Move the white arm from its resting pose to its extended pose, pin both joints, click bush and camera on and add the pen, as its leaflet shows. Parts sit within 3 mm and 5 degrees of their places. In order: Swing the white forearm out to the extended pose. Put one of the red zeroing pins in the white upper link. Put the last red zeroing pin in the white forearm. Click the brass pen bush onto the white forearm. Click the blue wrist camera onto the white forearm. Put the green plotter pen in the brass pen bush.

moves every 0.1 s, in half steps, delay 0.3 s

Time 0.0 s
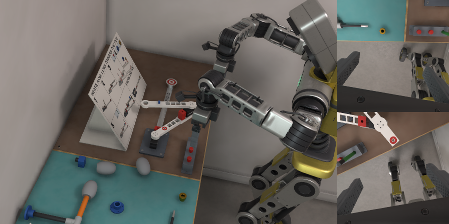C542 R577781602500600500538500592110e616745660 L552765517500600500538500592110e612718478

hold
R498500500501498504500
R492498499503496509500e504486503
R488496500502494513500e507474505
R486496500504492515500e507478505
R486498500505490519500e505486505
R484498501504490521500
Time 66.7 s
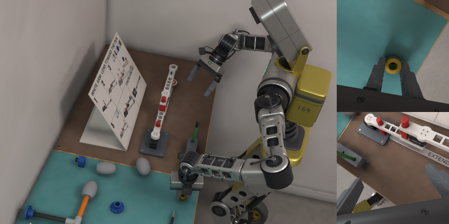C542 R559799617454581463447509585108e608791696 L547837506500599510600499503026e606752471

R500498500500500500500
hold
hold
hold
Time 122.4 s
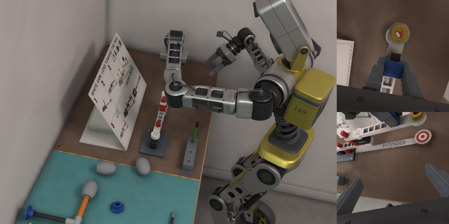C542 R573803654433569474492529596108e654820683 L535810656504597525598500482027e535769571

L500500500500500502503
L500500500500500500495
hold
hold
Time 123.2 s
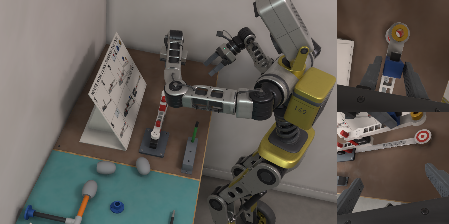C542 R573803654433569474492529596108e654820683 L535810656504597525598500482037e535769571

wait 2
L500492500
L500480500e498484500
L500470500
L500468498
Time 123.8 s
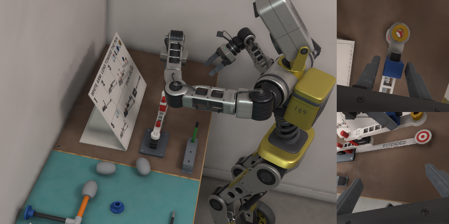C542 R573803654433569474492529596108e654820683 L535810656503597525598501482044e535769571

L500466500
L502466500
L502472502
L500478498500502500500
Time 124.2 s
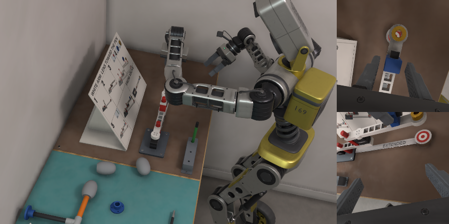C542 R573803654433569474492529596108e654820683 L535805655503597525598501482044e534766571

L505486472500512500500
L511494445500522500500
L516500434500524500500
L515500436500526500500
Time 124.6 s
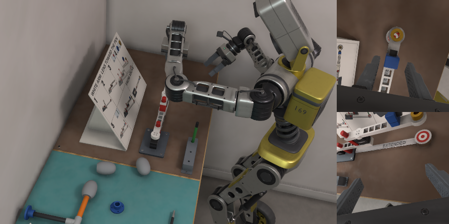C542 R573803654433569474492529596108e654820683 L536799655503597525598501482044e534763572

L517496436500526500500
L517496434498526500500
L516498434498526500500
L515498436500526500500e502496441
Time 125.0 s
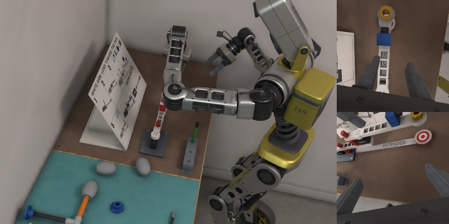C542 R573803654433569474492529596108e654820683 L538798642507597524594502465044e532764560

L515498436500526500500
L515498436498526500497
L515498436498526500500
L515498436500526500500
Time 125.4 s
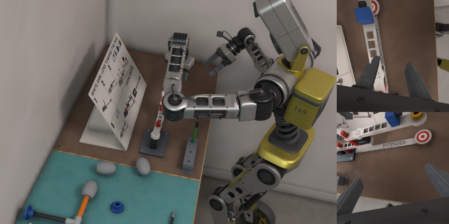C542 R573803654433569474492529595108e654820683 L542797628512597522585502447044e532765547

L515498436500526500500
L516500434498526500500
L516498434498524500500
L517496436500524500500
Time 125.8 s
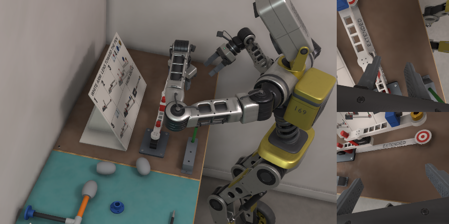C542 R573803654433569474492529595108e654820683 L545797614515597520573502431041e534765534

L515496436500526500500
L514498433498526500500
L514500433498526500500
L516502434500526500500
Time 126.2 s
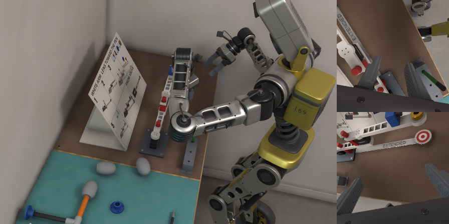C542 R573803654433569474492529595108e654820683 L549796599518597516558503419041e538764522

L517502436500526500500
L520504443500524500500
L520510455498514500500
L520512465
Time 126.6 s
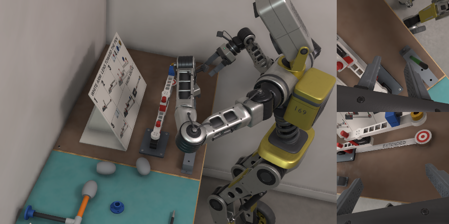C542 R573803654433569474492529595108e654820683 L552796585521597512541503409041e545762509

L523516473
L521518481500500500497
L514518488
L507518493
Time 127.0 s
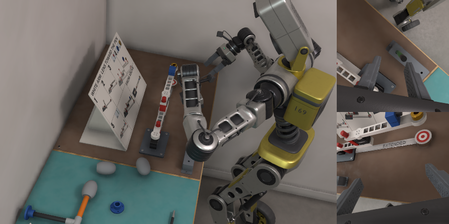C542 R573803654433569474492529596108e654820683 L556798574522597509530502405041e553760499

L503518496
L500520498
L502520498
L502522500500500500497
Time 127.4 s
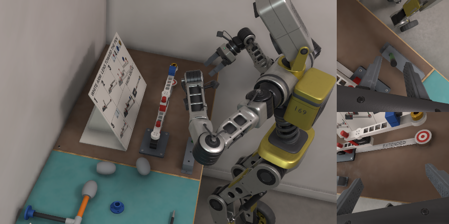C542 R573803654433569474492529596108e654820683 L559802571522597509530502405038e557759495

L500522500
L498520500
L500518500
L500516500
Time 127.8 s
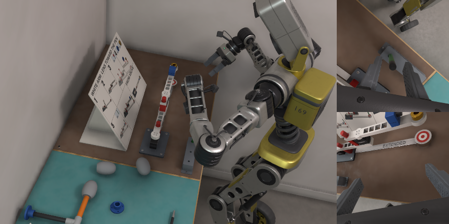C542 R573803654433569474492529596108e654820683 L560806571522597509530502405035e558759495

L500510502
hold
hold
hold
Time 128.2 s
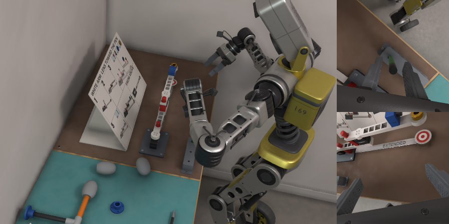C542 R573803654433569474492529596108e654820683 L560810571522597509530502405035e558759495

L500500500500500500492
L500500498
hold
hold
L500500500500500500494
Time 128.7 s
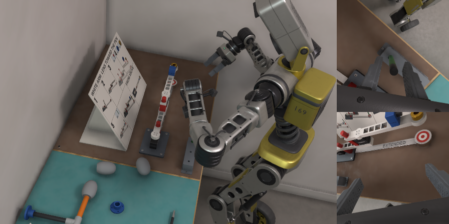C542 R573803654433569474492529596108e654820683 L560811571522597509530502405027e558759495

hold
L500500500500500500494
hold
L500500498500500500485
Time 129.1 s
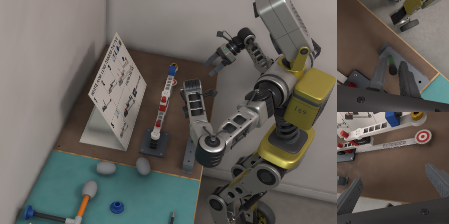C542 R573803654433569474492529596108e654820683 L560811571522597509530502405021e559759495

hold
hold
L502500500
hold
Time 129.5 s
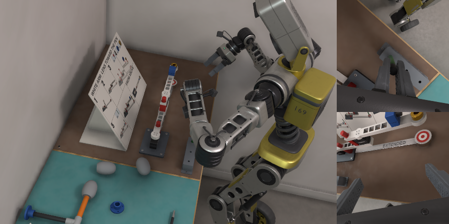C542 R573803654433569474492529596108e654820683 L560811571522597509530502405011e559759494

hold
hold
L500492498
L500484498
L500480498
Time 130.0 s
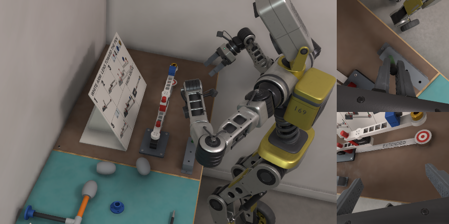C542 R573803654433569474492529596108e654820683 L560811571522597509530502405011e559759494

L500478500
L502476500
L502476500
L500476498
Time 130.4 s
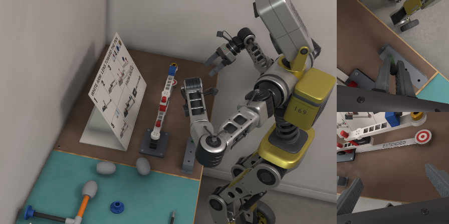C542 R573803654433569474492529596108e654820683 L560808571522597509530502405011e559759494

L500478498
L500482498
L498482502
L494470509500496498500
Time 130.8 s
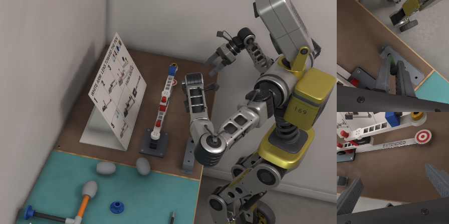C542 R573803654433569474492529596108e654820683 L560803571522597509530502405011e558759495

L489456514500492498500
L487450518500492498500
L488450520498492498500e466500531
L488450522498490500500e466496535
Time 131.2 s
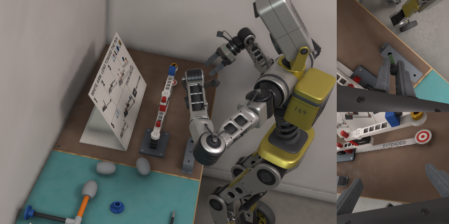C542 R573803654433569474492529596108e654820683 L559798571522597509531502405011e557759496

L488450522500490500500e468494535
L488452522500492498500e469496537
Re500500502 L488452522498492498500e471492538
L490456525498490498500
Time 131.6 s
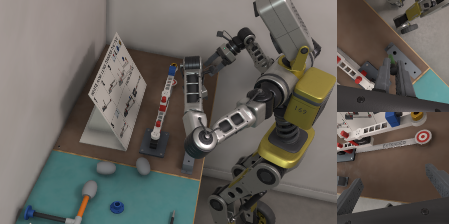C542 R573803654433569474492529596108e655820683 L557786576523597510538501407011e550759502

L489464527500490500500
L491474531500490500500
L491484539500488500500
L490492547500486500500
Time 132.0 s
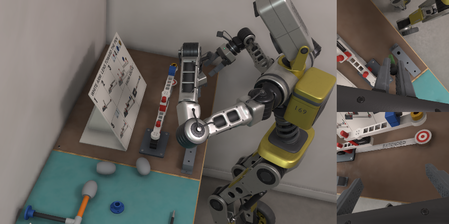C542 R573803654433569474492529596108e655820683 L554776581523597511544500410011e544757511

L489498551500484500500
L488500557500482500500e483484538
L485498562502480500500e485480538
L486496567502480500500e483486550
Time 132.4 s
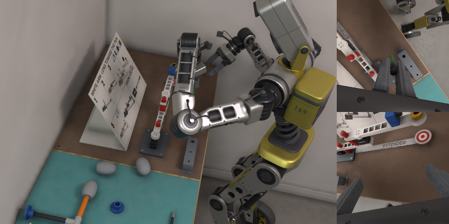C542 R573803654433569474492528596108e655820683 L552772589522597513552500415011e539756520

L486496571500478500500e482490556
L487498575500476500500e486484560
L489498577502476500500e488490559
L486498581502476500500e491490565
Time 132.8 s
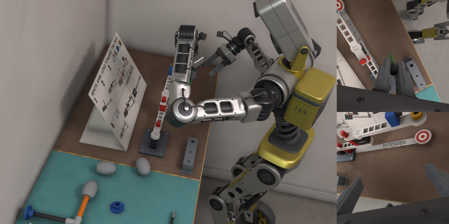C542 R573803654433569474492528596108e654820683 L549771602520597516564500423011e535753530

L484496582500476500500
L484498582500476502500
L486498583502476502500
L486500579502476500500
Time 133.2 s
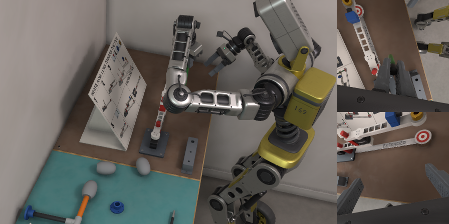C542 R573803654433569474492528596108e654820683 L547771619517596520577499436011e532750544

L487498577502476500500
L487496575500476500500
L489496573500478502500
L490498569502480502500
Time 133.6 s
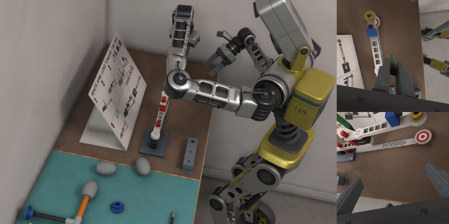C542 R573803654433569474492528596108e654820683 L543771637513597522587499451011e533747559

L489498565502480500500
L487498561502480500500
L489498555502484500500
L490500547500486500500
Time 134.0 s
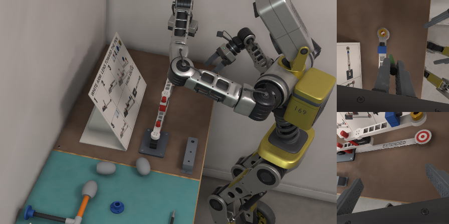C542 R573803654433569474492528596108e654820683 L541770653509597524594500466011e536745573

L492504537500488500500
L494508523
L496510513
L497516506e499502496
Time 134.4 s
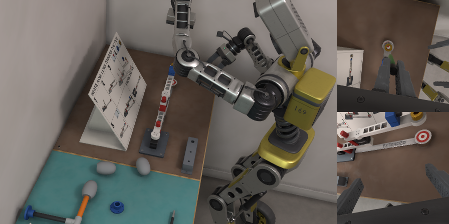C542 R573803654433569474492528596108e654820683 L539770665506597525598499479011e541743584

L500520500500498500500
L500522498
L500524498500500500500
L500522500
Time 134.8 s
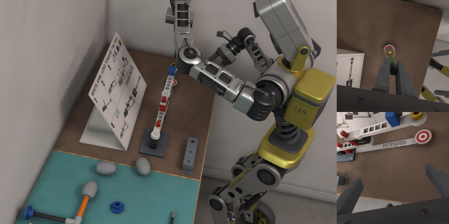C542 R573803654433569474492529596108e654820683 L538772669505597526598500481011e542743587

L500518500
L500510500
hold
hold
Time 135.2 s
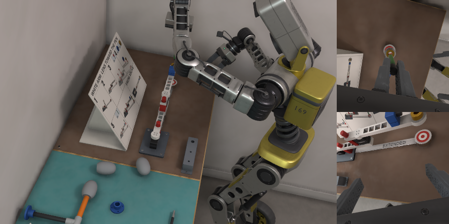C542 R573803654433569474492529596108e654820683 L538777669505597526598500482011e541745586

L500502500
L500506502
L502508502502500502500
L502508502
L500508500
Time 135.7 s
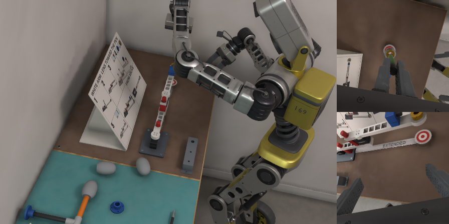C542 R573803654433569474492529596108e654820683 L538779669505597525598500482011e541746586

L500508500
L502510500
L502510498
L500510498
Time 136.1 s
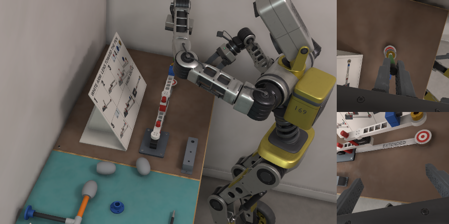C542 R573803654433569474492529596108e654820683 L538780669504596526598501482011e540747585

L498510500
L498510500
L500510500
L500510500
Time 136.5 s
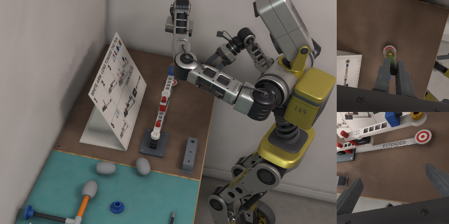C542 R573803654433569474492529596108e654820683 L538782669504596526598501482011e540748585

L500512500
L500512500
L500512500
L500510500
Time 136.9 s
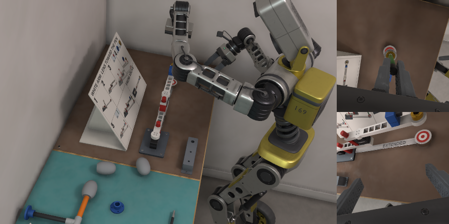C542 R573803654433569474492529596108e654820683 L538785669504596526598501482011e540750585

L500512500
L500512500
L500510500
L500506500
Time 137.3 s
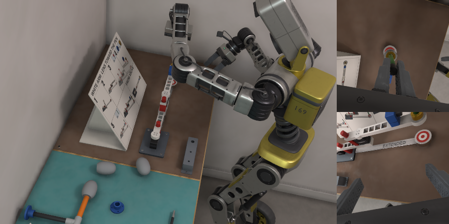C542 R573803654433569474492529596108e654820683 L538787669504596526598501482011e539751584

hold
hold
hold
L500504500
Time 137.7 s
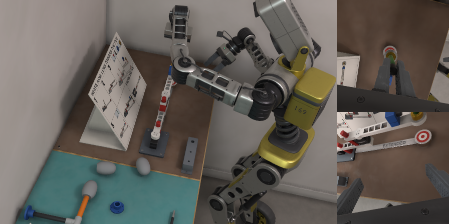C542 R573803654433569474492529596108e654820683 L538789669504596526598501482011e539752584

L500510500
L500514500
L500514500
L500516500
L500518500
